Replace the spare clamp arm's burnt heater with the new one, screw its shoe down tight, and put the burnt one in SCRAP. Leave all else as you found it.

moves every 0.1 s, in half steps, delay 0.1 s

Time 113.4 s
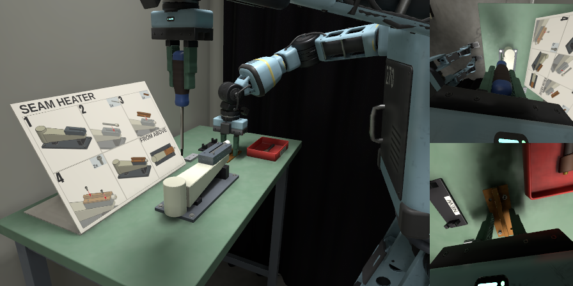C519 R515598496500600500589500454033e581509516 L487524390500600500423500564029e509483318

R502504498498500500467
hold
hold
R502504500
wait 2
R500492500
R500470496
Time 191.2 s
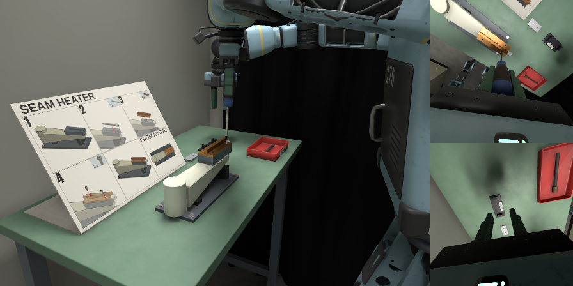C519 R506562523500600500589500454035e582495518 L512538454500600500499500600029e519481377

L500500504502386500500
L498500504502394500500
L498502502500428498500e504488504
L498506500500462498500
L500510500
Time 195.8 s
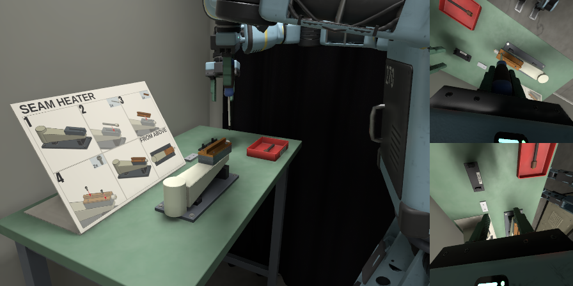C519 R508549501501595468595489470051e585494520 L512530452505599513488514402029e514485367

R514436391454480498500 L518498461553450473500
R516436395454480498500 L515498473538462479500
R515438399454480500500e485508489 L509500485523476488500
R514442409456480500500
R511450423464484499500 L500502500502498498500
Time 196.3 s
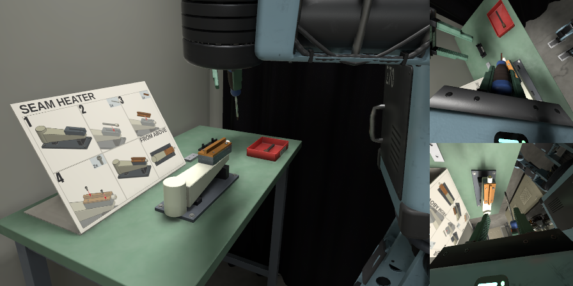C519 R511532472510574433598482495051e582496518 L515529443509584554531549419029e506497337

R507464442474488500500
R505480466484494501500
R503492486
R500498498
hold
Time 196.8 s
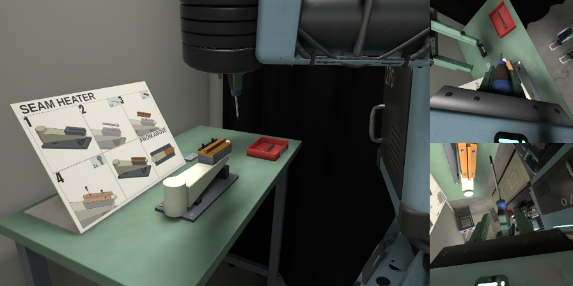C519 R513524459517558421598483508051e580499516 L515530443510583555532550419029e506497337

hold
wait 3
R500502500 L500498500
hold
hold
hold
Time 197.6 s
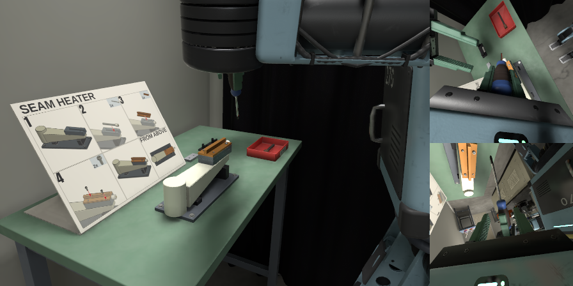C519 R513524459517558421598483508051e580499516 L515529443510583555532549419029e506497337

R504514480
R510528461
R513536451500498498500
R510534453
R510532457
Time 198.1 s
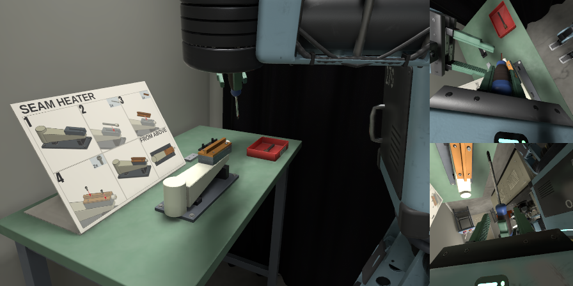C519 R515529451518558421598482509051e579501516 L515529443510583555532549419029e506497337

R509526465
R506516478
hold
hold
R500500502498500500460
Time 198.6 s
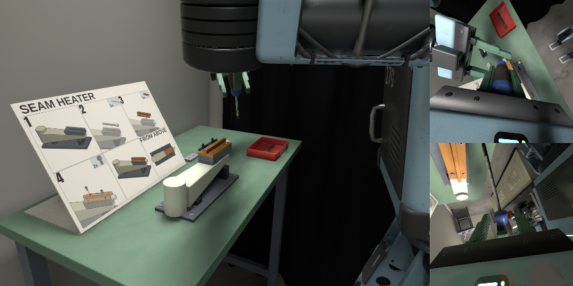C519 R516534444518558421598482509051e579504515 L515529443510583555532550419029e506497337

R500500502498500500460
R500500500500500500460
R500500500500500500465
hold
R500500500
hold
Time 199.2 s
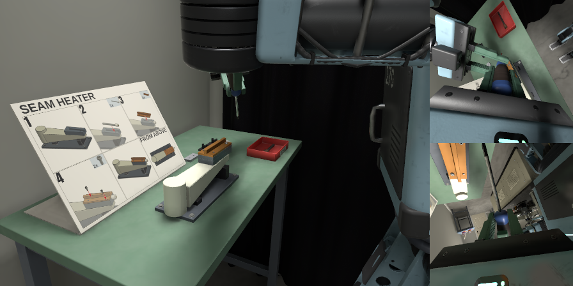C519 R516534445518558420598482509027e579505515 L515529443510583555532549419029e506497337

hold
L500500500500500500531
hold
hold
hold
hold
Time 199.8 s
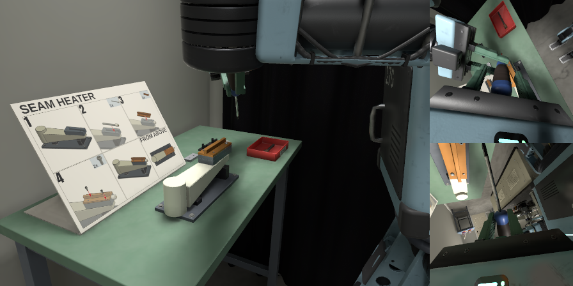C519 R516534444518558420598482509027e579505515 L515529443509583555532549419060e506497337

hold
L499488492
L498468478
L495444463
L493426449
L493426449
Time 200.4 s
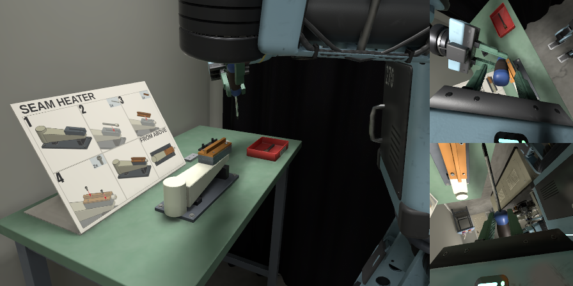C519 R516534445518558420598482509027e579505515 L514521437509583555532550419060e506494333

L494442461
L496466478
L499484490
hold
hold
